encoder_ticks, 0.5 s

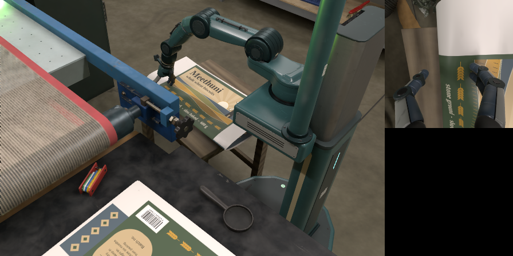R joints 7 -13 81 61 4 24 99, 658 39 664, 24 5 -97, -10 -99 -8, 73, tips 0 -44 122, 10 42 123, -10 44 123. Torso joints 620. Camera -382 937 1701, 50 -53 -69, -72 -69 1
2128,1898,2968,2740,2091,2322,3180,73,0,-44,122,10,42,123,-10,44,123,620

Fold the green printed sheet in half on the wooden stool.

2102,1928,3082,2623,2094,2321,3173,72,0,-44,122,10,42,123,-10,42,123,620
